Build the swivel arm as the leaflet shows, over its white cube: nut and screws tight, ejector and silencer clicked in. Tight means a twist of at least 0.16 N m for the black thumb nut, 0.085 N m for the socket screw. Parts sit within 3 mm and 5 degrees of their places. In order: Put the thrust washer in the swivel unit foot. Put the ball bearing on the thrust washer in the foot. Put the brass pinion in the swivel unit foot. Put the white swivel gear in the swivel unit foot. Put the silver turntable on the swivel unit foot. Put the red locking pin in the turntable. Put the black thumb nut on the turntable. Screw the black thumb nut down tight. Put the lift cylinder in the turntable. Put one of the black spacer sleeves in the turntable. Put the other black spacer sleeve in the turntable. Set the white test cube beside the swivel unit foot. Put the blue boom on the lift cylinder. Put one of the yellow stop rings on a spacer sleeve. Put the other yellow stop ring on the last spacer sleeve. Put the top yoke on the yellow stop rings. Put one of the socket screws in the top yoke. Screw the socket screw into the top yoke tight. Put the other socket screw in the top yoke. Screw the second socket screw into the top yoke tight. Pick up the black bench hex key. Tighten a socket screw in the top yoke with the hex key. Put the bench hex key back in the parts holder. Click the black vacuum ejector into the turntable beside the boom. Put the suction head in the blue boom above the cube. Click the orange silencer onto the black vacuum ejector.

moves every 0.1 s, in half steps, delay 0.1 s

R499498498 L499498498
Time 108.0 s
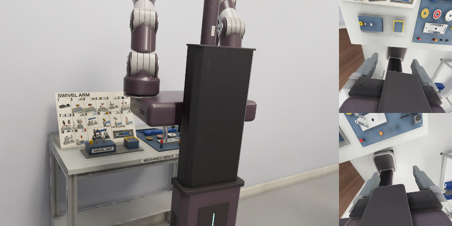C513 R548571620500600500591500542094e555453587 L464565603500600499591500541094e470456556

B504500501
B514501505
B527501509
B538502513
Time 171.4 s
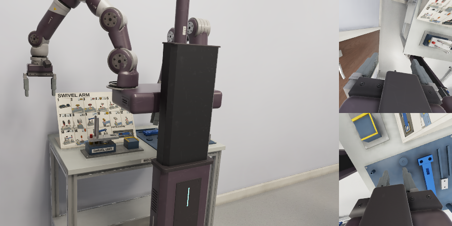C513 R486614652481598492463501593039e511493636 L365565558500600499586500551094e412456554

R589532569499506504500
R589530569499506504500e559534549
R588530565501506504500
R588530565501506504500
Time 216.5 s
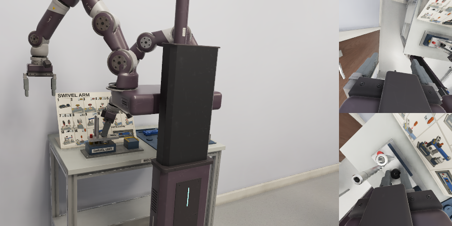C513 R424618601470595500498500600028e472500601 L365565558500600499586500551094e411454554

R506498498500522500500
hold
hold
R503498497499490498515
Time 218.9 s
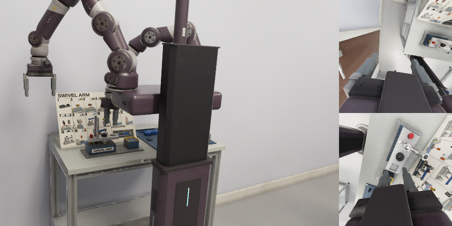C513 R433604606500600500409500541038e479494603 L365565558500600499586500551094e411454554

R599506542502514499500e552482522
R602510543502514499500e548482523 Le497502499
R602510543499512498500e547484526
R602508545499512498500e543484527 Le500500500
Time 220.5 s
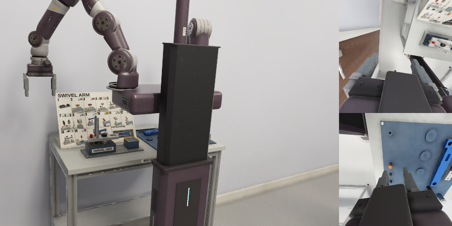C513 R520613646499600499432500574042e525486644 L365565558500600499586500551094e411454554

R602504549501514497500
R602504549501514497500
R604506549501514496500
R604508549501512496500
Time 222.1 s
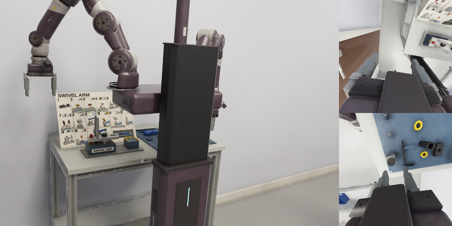C513 R564619667500600500449500586042e561492659 L366564558500600499586501551094e411454554

R493486492500556500500
R492492488500572500500
R490496489500580500500
R490498489500582500500
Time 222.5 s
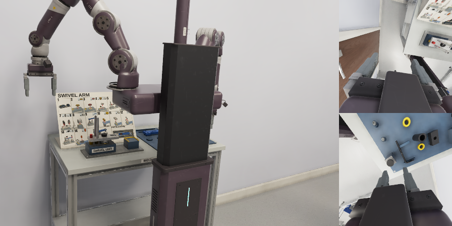C513 R563617665500600500490500599042e560490657 L366565558500600499586500551094e411454554

R490498489500580500500e500498513 Le502500499
R490500489500580500500e501498516
R492504488500578500500e498504507
R492510490500570500500e497510503
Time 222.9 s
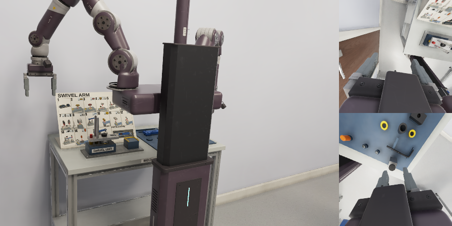C513 R561616663500600500543500590042e559490658 L366564558500600499586500551094e411454554

R492514490500560500500e498516505
R495514493500536500500e500514506
R499512496e502512506
hold
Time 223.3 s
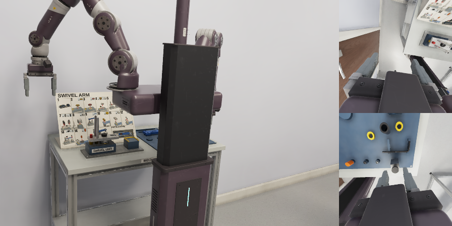C513 R559619662500600500577500564042e559492659 L366564558500600499586500551094e411454554

hold
hold
R500508500
R500520500501500502500
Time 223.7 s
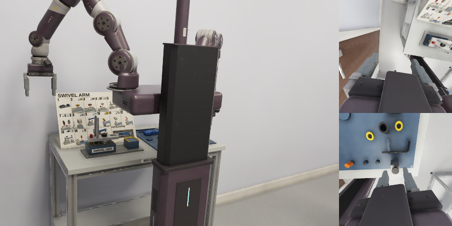C513 R559620662500600500577500564042e559494660 L366564558500600499586500551094e411454554

R499526498
R501528497
R502530499
R500530500
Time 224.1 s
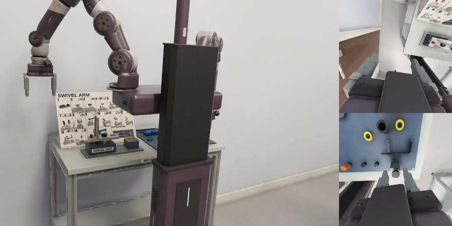C513 R559626662499600500577501564042e560499661 L366564558500600499586500551094e411454554

R499526498
R501520497
R501510497
R500502500
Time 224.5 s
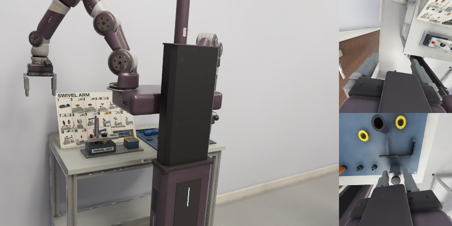C513 R559632661499600500577501564042e561505663 L366564558500600499586500551094e411454554

hold
R502500499500500500481
hold
hold
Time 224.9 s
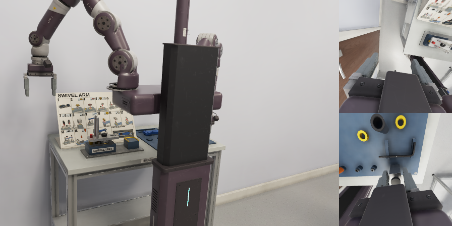C513 R559632662499600500577501564028e561505663 L366565558500600499586500551094e411454554

hold
R499500498500500500495
hold
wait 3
R500484500
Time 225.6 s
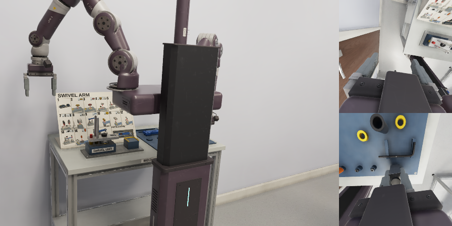C513 R559632662500600500577500564028e561505663 L366564558500600499586500551094e411454554

R495468498
R470460487
R440462472500502500500
R417470463
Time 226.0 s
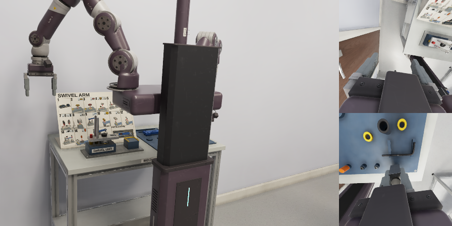C513 R554626660500600500577500564028e554498662 L366564558500600499586501551094e411454554

R405478459500504500500
R400482456
R400484456501502502500
R400484456501504504500
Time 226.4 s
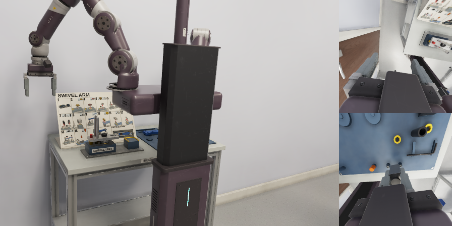C513 R537622652502600500579499562028e537495663 L366565558500600499586501551094e411454554

R400484454499504504500
R400484456499502504500
R402486456499502504500
R402486456499504504500
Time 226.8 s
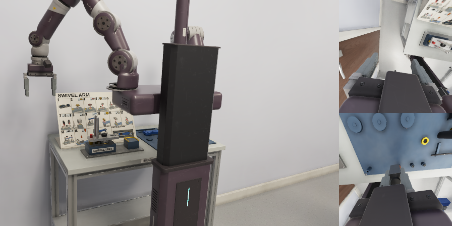C513 R515618643501600501580498560028e509493656 L366565558500600499586501551094e411454554

R402484456497504503500
R400484456
R400484456499502503500
R401484458499504504500
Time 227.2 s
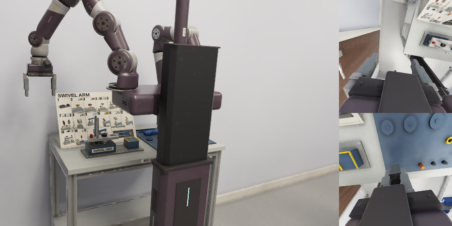C513 R490615631501600501582499558028e483488633 L365565558500600499586501551094e411454554

R401484458497504503500
R401484458497504503500
R401484460e460490444 Le499500498
R401486460501502502500e461496450
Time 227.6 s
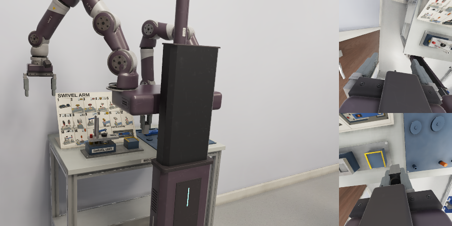C513 R471612623500600500583500555028e477485621 L365565558500600499586500551094e411454554

R403486457500504500500e468500450
R403486457e471504453
R403486457499504503500
R413494462
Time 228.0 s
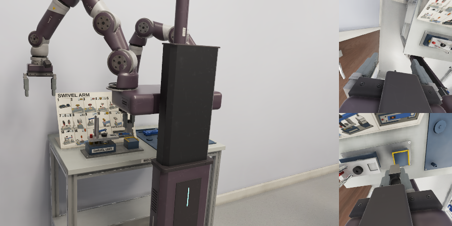C513 R450609614500600501585499553028e470485611 L365565558500600499586500551094e411454554

R430506469501502502500
R458512483
R485514494
R500508500
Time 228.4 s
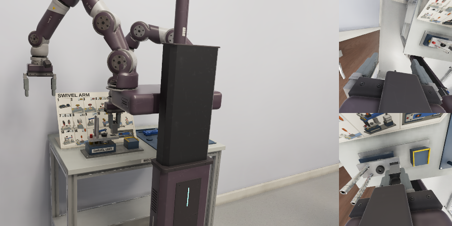C513 R435610607500600501586499552028e465489605 L365565558500600499586500551094e411454554

hold
hold
hold
R502504499
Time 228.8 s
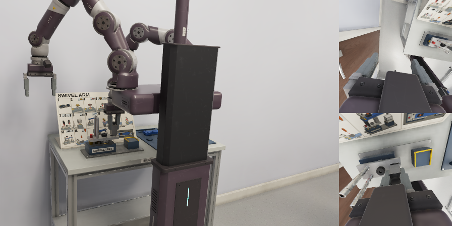C513 R435611607499600501586500552028e465491605 L366565558500600499586500551094e411454554

R502512499501500502500
R503514501
R504510501
R504506499
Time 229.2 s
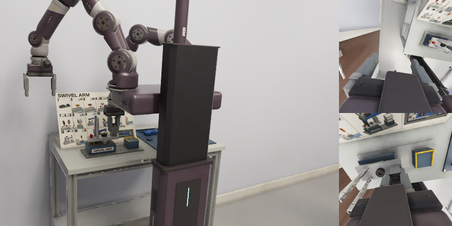C513 R435614607499600501586500552028e464493605 L365565558500600499586500551094e411454554

hold
hold
R502500499500500500514
R502500499500500500508
hold
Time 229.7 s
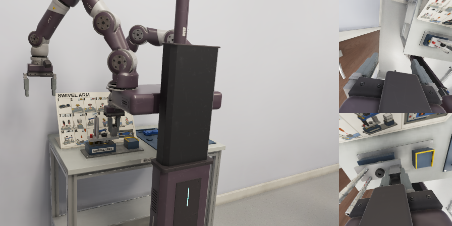C513 R435614607499600501586500552038e463493605 L366565558500600499586500551094e411454554

hold
hold
R502484499
R502466499498500501500
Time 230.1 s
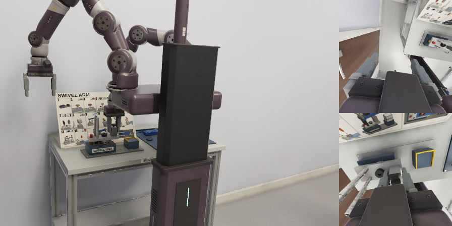C513 R435613607499600501586500552036e464492605 L365565558500600499586500551094e411454554

R504448499
R507440502
R535454522
R571478545500500500503
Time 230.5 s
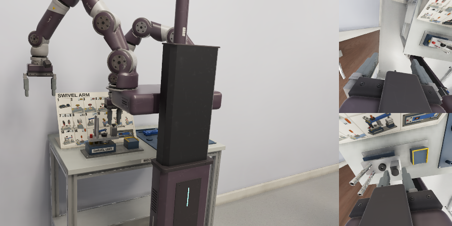C513 R436603608498600500586501552036e467485605 L365565558500600499586500551094e411454554

R591496560
R596506562499500498496
R596512562501500497500
R596516562
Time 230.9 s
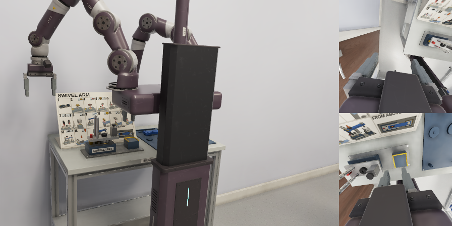C513 R457603623498600500585501552035e476479618 L366565558500600499586500551094e411454554

R596516562
R596516562
R598516563
R594514565e556512576 Le500502500
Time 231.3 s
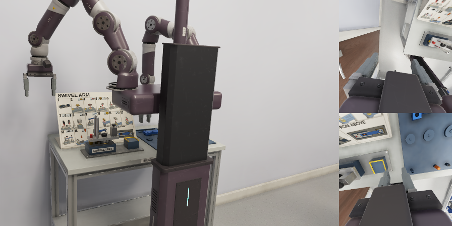C513 R477607636499600500586501552035e484480633 L365565558500600499586500551094e411454554

R592512565501500497500e562512574
R592514565e567514572
R596516562
R595516560
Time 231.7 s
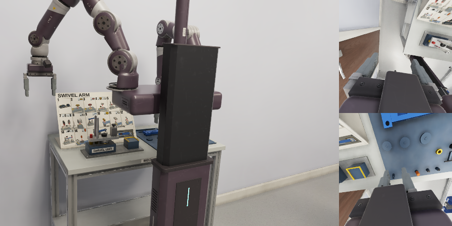C513 R494610649499600500585501552035e495482646 L365565558500600499586500551094e411454554

R593516561
R596516562
R596516562501500497500
R593514561
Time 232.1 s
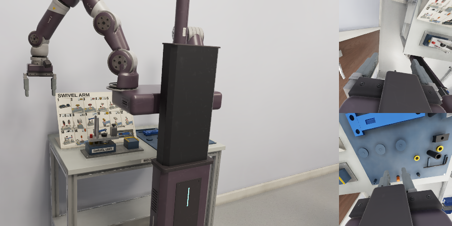C513 R517614664499600500585501552035e519487661 L366565558500600499586500551094e411454554

R594516563
R593518561
R582522554
R569526546e558534508 Le500500500
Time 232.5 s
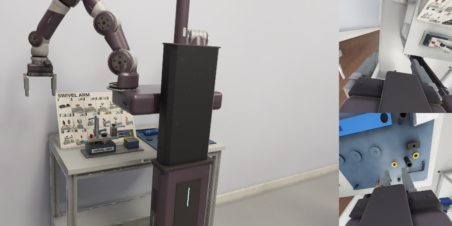C513 R535618677500600500585500552035e536492667 L366565558500600499586500551094e411454554

R542522530
R516514509
hold
hold
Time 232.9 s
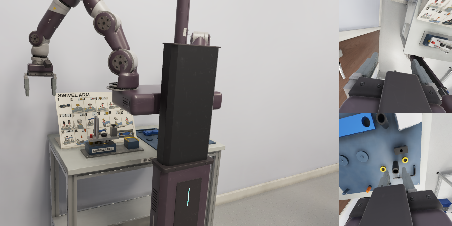C513 R541622681500600500585500552035e541496668 L366565558500600499586500551094e411454554

R502500499500500500500
R502500499
hold
hold
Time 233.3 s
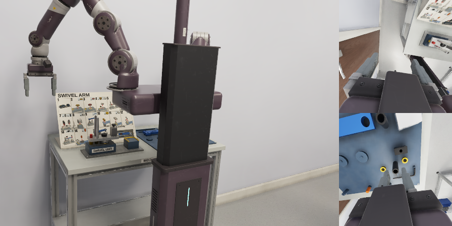C513 R541622681500600500585500552035e541496668 L366565558500600499586500551094e411454554

R501510497
R501522497500502500500
R501530497
R502528499
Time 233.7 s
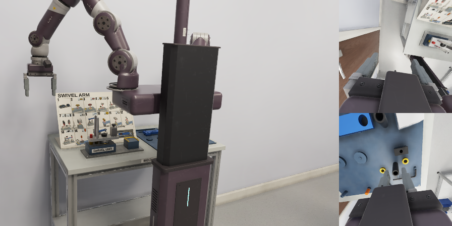C513 R541626681500600500586500551035e541500669 L366565558500600499586500551094e411454554

R501518497
hold
hold
R501498497500500500480
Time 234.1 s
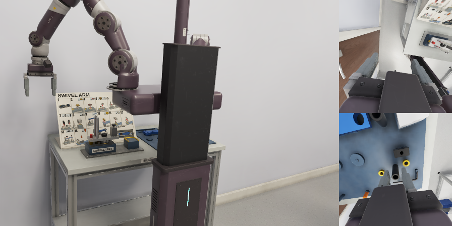C513 R541629681500600500586500551035e541503669 L366565558500600499586500551094e411454554

hold
hold
hold
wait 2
R500484500
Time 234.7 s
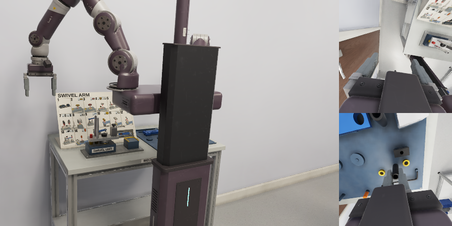C513 R541629681500600500586500551019e541503669 L366565558500600499586500551094e411454554

R496468495
R469460479
R439460460e448460473 Le499500498
R421462449e432462456 Le499500498
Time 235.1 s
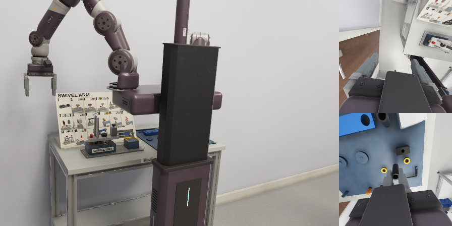C513 R538623679500600500586500551019e538497668 L366564558500600499586501551094e411454554

R410462442e424466440 Le499500498
R407464439e425468429 Le498500501
R407466439e428470432
R408464441e427468436
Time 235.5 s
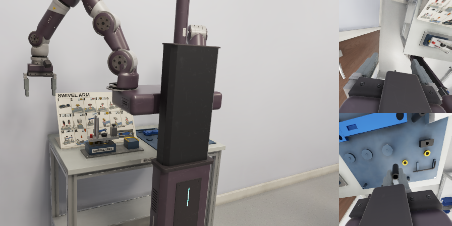C513 R517615666500600500586500551019e518488653 L366565558500600499586500551094e411454554

R408464441
R408464441
R408466441
R408466441
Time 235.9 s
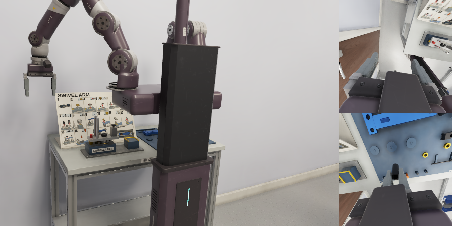C513 R499608654500600500586499551019e507482644 L366565558500600499586500551094e411454554

R408464441
R408464441
R405464440
R407466439
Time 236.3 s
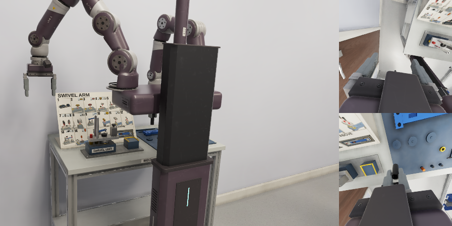C513 R479600641501600501586499551019e495476630 L365565558500600499586500551094e411454554

R408466441
R408466441
R408464441
R407464439
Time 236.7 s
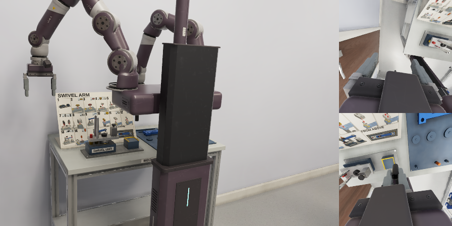C513 R459593628501600501586499551019e487473617 L365565558500600499586500551094e411454554

R408464441
R406464442
R406466442
R407466439
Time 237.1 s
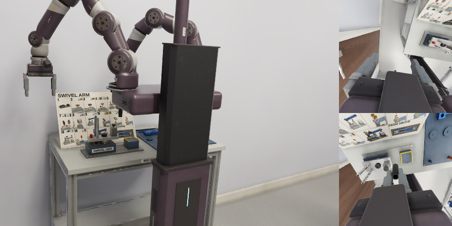C513 R436585614501600500586499551019e479474606 L366565558500600499586500551094e411454554

R409468440
R418478448
R432490456499500503500
R461504473
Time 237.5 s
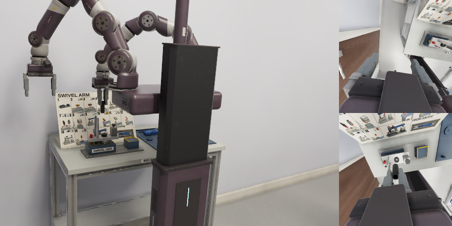C513 R419579603501600500586499551019e473478601 L365565558500600499586500551094e411454554

R489512491
R500508500
hold
hold
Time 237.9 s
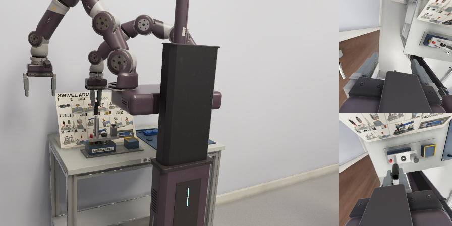C513 R414581599500600499586500551019e470482600 L365565558500600499586500551094e411454554

hold
R501504497
R504510499
R504512499
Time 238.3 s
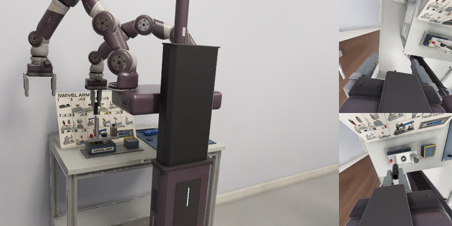C513 R414582599500600499586500551019e469483600 L365565558500600499586500551094e411454554

R502508499
R502504499
hold
hold
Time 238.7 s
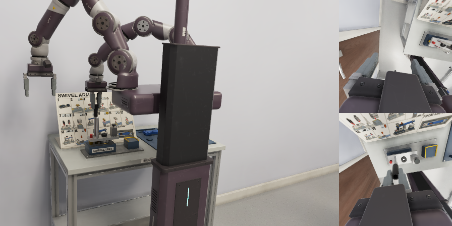C513 R414584599500600500586500551019e469484600 L366565558500600499586500551094e411454554

hold
hold
R504498499
R506498500
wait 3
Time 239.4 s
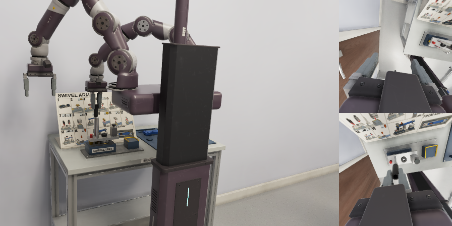C513 R414584599500600499586501551019e469483600 L365565558500600499586500551094e411454554

R504516499
R504534499
R504546499
R504552499
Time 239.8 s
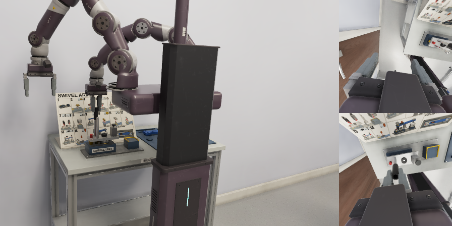C513 R414590599500600500586500551019e467488600 L365565558500600499586500551094e411454554

R504554501
R504554501
R504552499
R504550499
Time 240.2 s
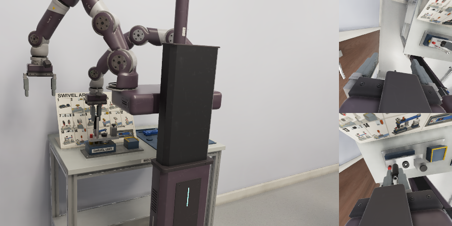C513 R414601599500600499586500551019e464494600 L365565558500600499586500551094e411454554

R504542501
R504530501
R504516501
hold
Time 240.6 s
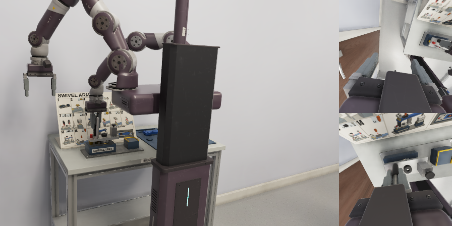C513 R414609599500600499586500551019e462501600 L365565558500600499586500551094e411454554

hold
R504500499500500500515
R504500499500500500509
hold
hold
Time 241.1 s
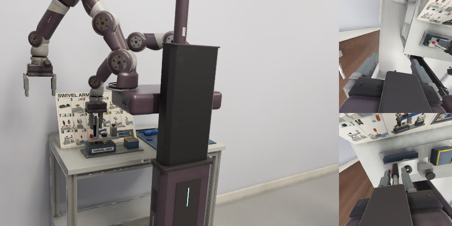C513 R414610599500600499586500551028e462501600 L366565558500600499586500551094e411454554

R502492499
R502468499
R503442501
R503418501
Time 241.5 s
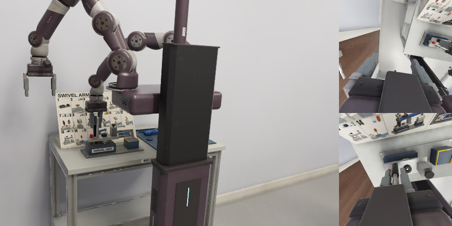C513 R414607599500600499586500551028e463499600 L365565558500600499586500551094e411454554

R510414505502502499500
R536438530502510499500
R564472556500520500506
R580498572499526498500
